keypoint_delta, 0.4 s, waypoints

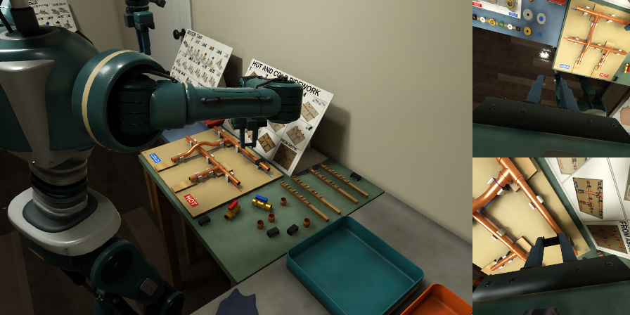R 45 597 928, 0 100 0, 98 1 20, 30. L -296 320 1059, 0 100 0, 57 0 -82, 30. Base. Camera 683, 0 58 82, 100 -1 0

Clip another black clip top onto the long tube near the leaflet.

R479501545534500501471499500 L500500500500500500500500500 B500500500
